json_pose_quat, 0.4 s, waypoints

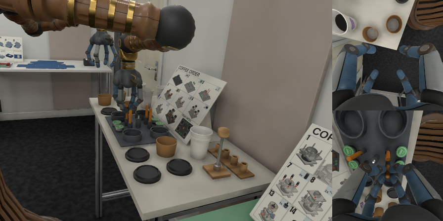R 513 23 94, 3 1 -100, -70 71 -1, 18, tips 0 -19 178, 18 -1 177, 0 18 178, -19 0 178. L 483 480 217, 0 0 -100, -51 -86 0, 96, tips 0 58 179, 58 0 179, 0 -57 179, -57 0 179. Base. Camera 222 -972 453, 41 85 -33, 91 -41 9
{"right": {"position": [0.513, 0.023, 0.094], "rotation": [0.015, -0.380, 0.925, 0.001], "gripper": 0.018, "thumb": [0.000, -0.019, 0.178], "index": [0.018, -0.001, 0.177], "middle": [0.000, 0.018, 0.178], "ring": [-0.019, 0.000, 0.178]}, "left": {"position": [0.483, 0.480, 0.217], "rotation": [0.002, 0.965, -0.264, 0.001], "gripper": 0.096, "thumb": [0.000, 0.058, 0.179], "index": [0.058, 0.000, 0.179], "middle": [0.000, -0.057, 0.179], "ring": [-0.057, 0.000, 0.179]}, "base": [0.000, 0.000, 0.000]}

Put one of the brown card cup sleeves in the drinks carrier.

{"right": {"position": [0.513, 0.023, 0.111], "gripper": 0.037, "thumb": [0.000, -0.030, 0.179], "index": [0.030, 0.000, 0.179], "middle": [0.000, 0.030, 0.179], "ring": [-0.031, 0.000, 0.179]}, "left": {"position": [0.483, 0.480, 0.216], "rotation": [-0.003, 0.965, -0.264, 0.006], "thumb": [0.000, 0.058, 0.178]}, "base": [0.000, 0.000, 0.001]}
